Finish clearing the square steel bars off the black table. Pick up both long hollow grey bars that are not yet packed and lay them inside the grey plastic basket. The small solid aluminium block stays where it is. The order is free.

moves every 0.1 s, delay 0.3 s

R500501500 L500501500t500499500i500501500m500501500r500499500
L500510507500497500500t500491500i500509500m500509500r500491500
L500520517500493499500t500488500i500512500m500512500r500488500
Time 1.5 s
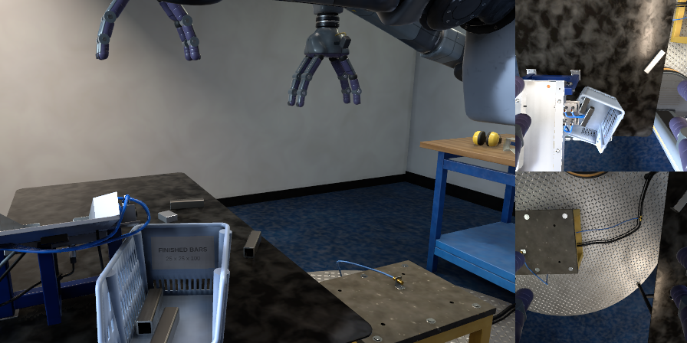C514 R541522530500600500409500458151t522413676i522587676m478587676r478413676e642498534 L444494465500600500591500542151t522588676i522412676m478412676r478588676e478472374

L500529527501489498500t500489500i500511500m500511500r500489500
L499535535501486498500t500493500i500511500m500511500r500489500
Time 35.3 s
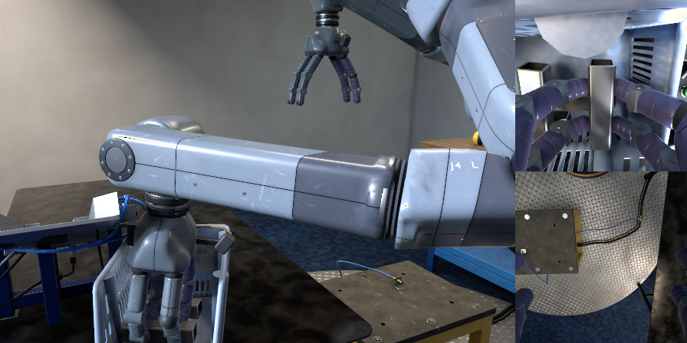C514 R541521530500600500409500458151t522413676i522587676m478587676r478413676e641497534 L463594385491600500495500400019t522519675i522480675m478481675r478519675e563530335

hold
Li500498500m500498500
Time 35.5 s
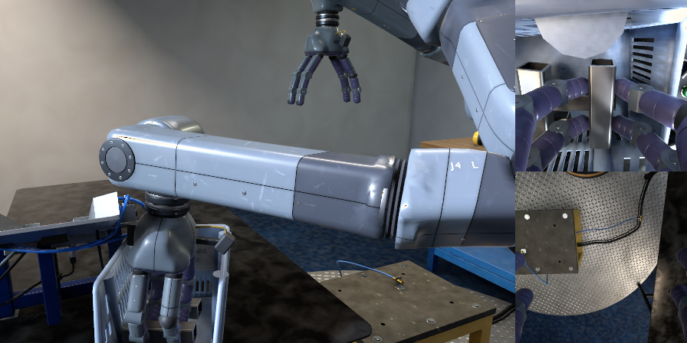C514 R541521530500600500409500458151t522413676i522587676m478587676r478413676e641497534 L463594385491600500495500400023t522521675i522479676m478479675r478521676e563530335

Lt500502500i500498500m500498500r500502500
L501496500i500498501m500498501r500502501
L502484501m500498501
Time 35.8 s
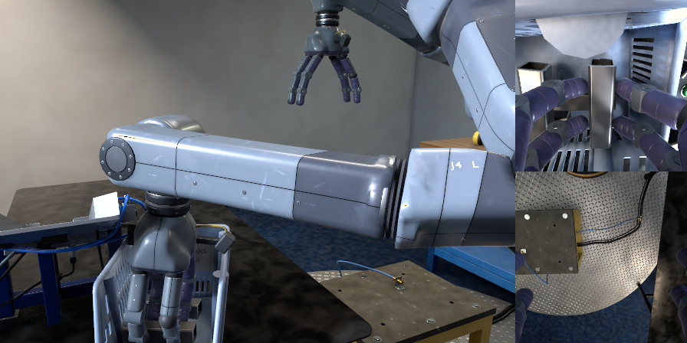C514 R541521530500600500409500458151t522413676i522587676m478587676r478413676e641497534 L463594385491600500495500400028t522524675i522476675m478477675r478524675e563530335

L506472502
L511462503
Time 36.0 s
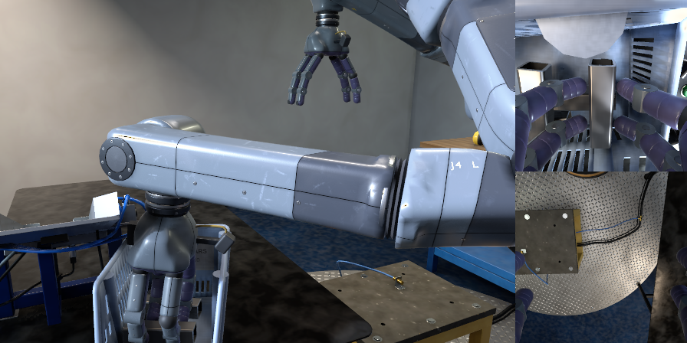C514 R541521530500600500409500458151t522413676i522587676m478587676r478413676e641497534 L463593385491600500495500400030t522525675i522475675m478476675r478525675e563530335

L511455502
L507451502t500501500
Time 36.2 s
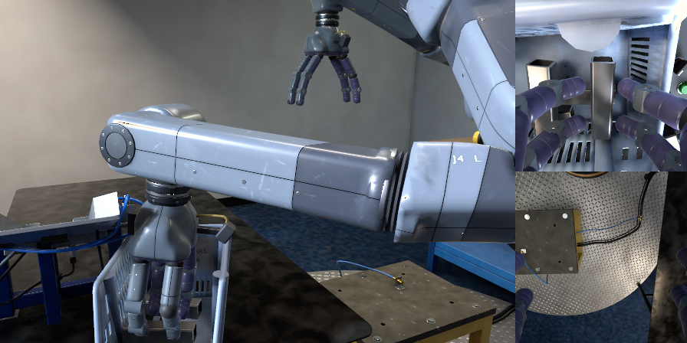C514 R541521530500600500409500458151t522413676i522587676m478587676r478413676e641497534 L464588385491600500495500400032t522526675i522474676m478474675r478526676e563529335

L504450505
L504451510
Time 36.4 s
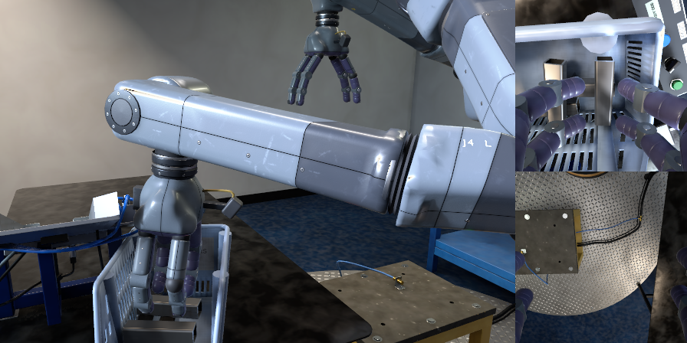C514 R541521530500600500409500458151t522413676i522587676m478587676r478413676e641497534 L466578386490600501495500400032t522526675i522474676m478474676r478526676e564528333

L509458521
L515466532
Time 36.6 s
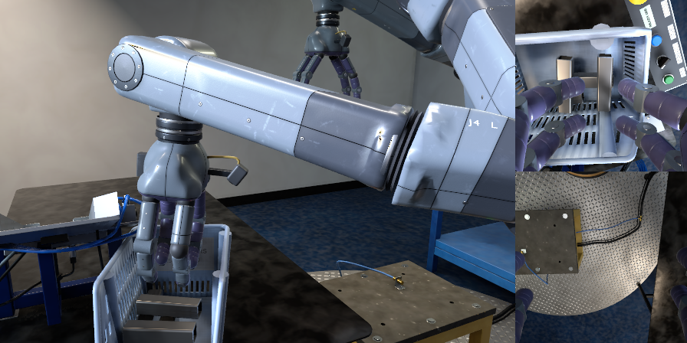C514 R541521530500600500409500458151t522413676i522587676m478587676r478413676e641497534 L468567387490600501495500400033t522526675i522474676m478474676r478526676e563526332

L516476535
L515485532e475490496
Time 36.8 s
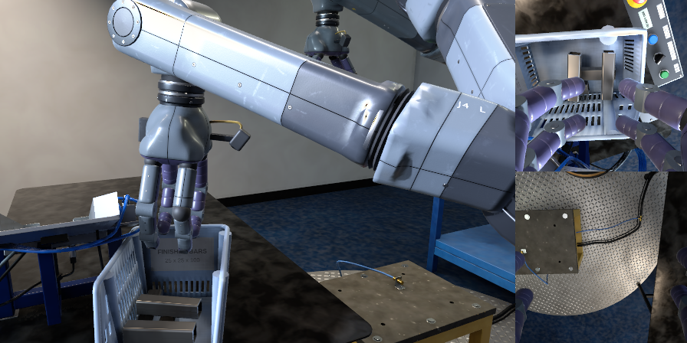C514 R541521530500600500409500458151t522413676i522587676m478587676r478413676e641497534 L469556389490600501495500400033t522526675i522474676m478474676r478526676e559525332

L510494521e482485492
L504500508e492491496
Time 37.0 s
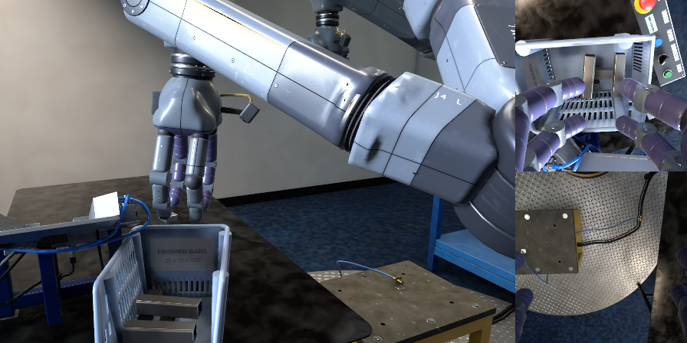C514 R541521530500600500409500458151t522413676i522587676m478587676r478413676e641497534 L472549397490600500495500400033t522526675i522474676m478474676r478526676e554525332

hold
hold
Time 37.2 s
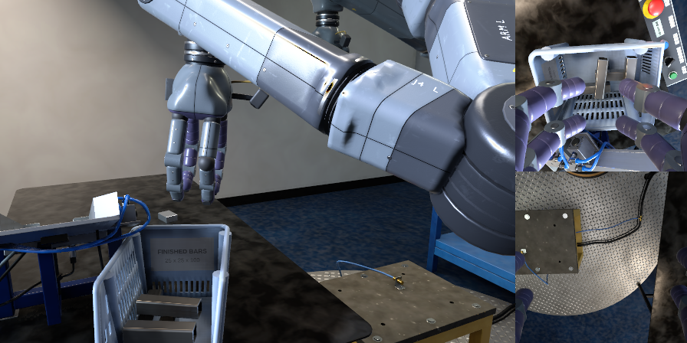C514 R541521531500600500409500458151t522413676i522587676m478587676r478413676e641497534 L475545403490600500495499400033t522526675i522474676m478474676r478526676e548524332

hold
hold
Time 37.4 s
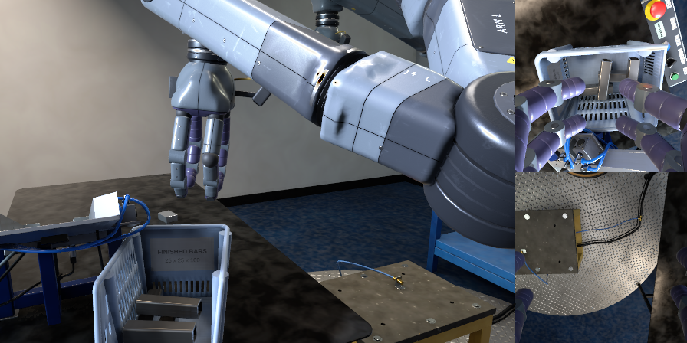C514 R541521530500600500409500458151t522413676i522587676m478587676r478413676e641497534 L476545404491600500495499400033t522526675i522474676m478474676r478526676e546521330

hold
hold
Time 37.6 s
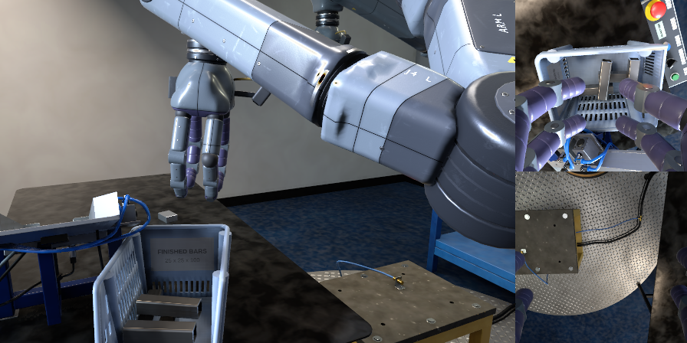C514 R541521530500600500409500458151t522413676i522587676m478587676r478413676e641497534 L476545404491600500495500400033t522526675i522474676m478474676r478526676e546521330

hold
hold
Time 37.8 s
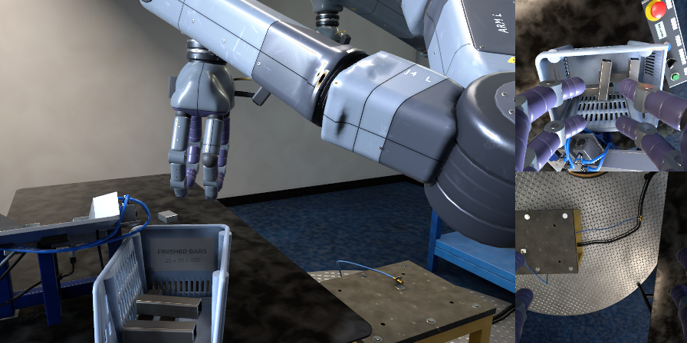C514 R541521530500600500409500458151t522413676i522587676m478587676r478413676e641497534 L476545404491600500495500400033t522526675i522474676m478474676r478526676e546521331

hold
hold
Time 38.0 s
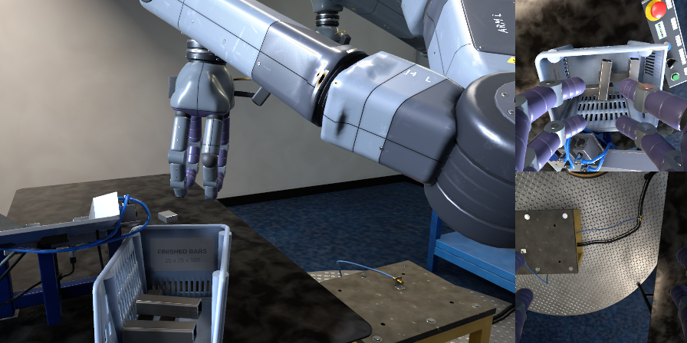C514 R541521530500600500409500458151t522413676i522587676m478587676r478413676e641497534 L476545404491600500495500400033t522526675i522474676m478474676r478526676e546521331

hold
hold
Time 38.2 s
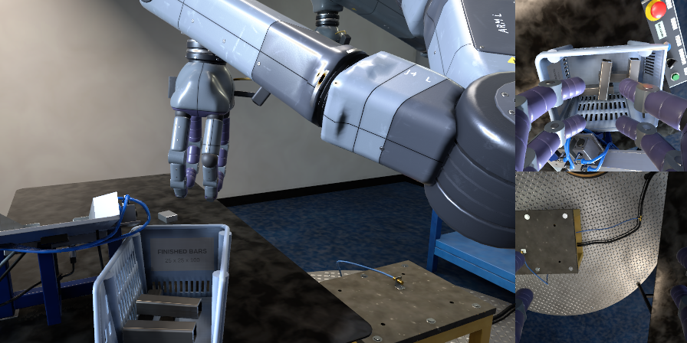C514 R541521530500600500409500458151t522413676i522587676m478587676r478413676e641497534 L476545404491600500495500400033t522526675i522474676m478474676r478526676e546521331

hold
hold
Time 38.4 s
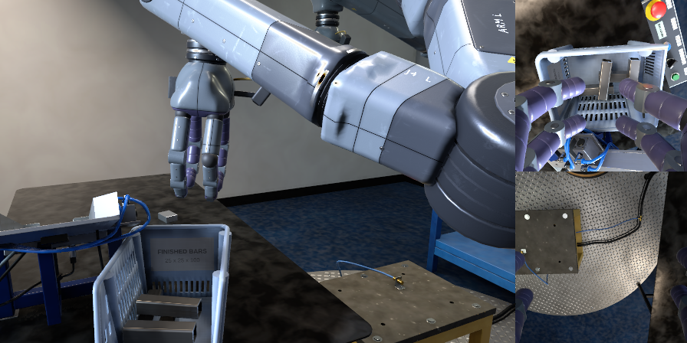C514 R541521530500600500409500458151t522413676i522587676m478587676r478413676e641497534 L476545404491600500495500400033t522526675i522474676m478474676r478526676e546521331

done
